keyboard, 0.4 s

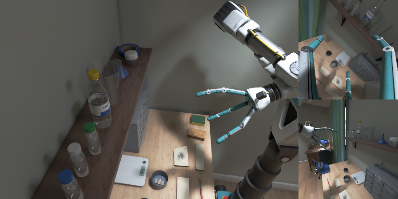R 214 559 533, -89 45 -10, -16 -10 98, 175, tips 0 -96 200, 83 48 200, -83 48 200. Base. Camera 1089, 0 66 75, 100 0 0

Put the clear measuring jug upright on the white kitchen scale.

> r25 s1
